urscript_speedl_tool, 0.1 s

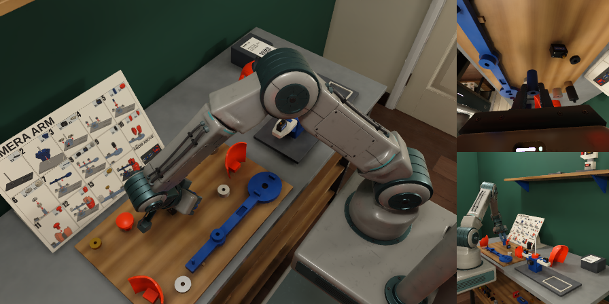R -91 841 527, 34 82 46, -81 1 58, 23. Base. Camera 946, 0 78 63, 100 0 0

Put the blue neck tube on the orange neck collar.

speedl(in_tool([-0.197, -0.028, 0.036, 0.00, 0.00, 0.00]), a=5)
rq_move(254)
set_base([0.000, 0.000, 0.00])
